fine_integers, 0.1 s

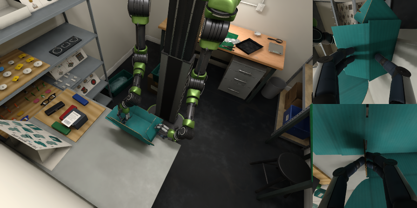R 464 -145 865, 33 5 -94, -6 100 3, 0, tips 0 -6 145, 12 8 147, -12 8 146. L 417 124 892, 0 -95 -31, 15 30 -94, 48, tips 0 33 146, 12 -32 146, -12 -32 147. Base. Camera 959 331 1979, -55 -24 -80, -48 88 6
46368,-14499,86466,-779,27999,627,0,0,-582,14528,1152,809,14703,-1151,762,14635,41747,12425,89233,1841,24668,-17997,4762,0,3277,14552,1152,-3197,14621,-1152,-3194,14684,0,0,0

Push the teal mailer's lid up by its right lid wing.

46433,-14210,85861,-1263,26703,619,0,0,1939,12937,1151,-1451,13542,-1152,-1163,13608,41713,12483,89242,1674,24440,-18153,4873,0,3239,14555,1151,-3323,14644,-1151,-3224,14686,12,2,0
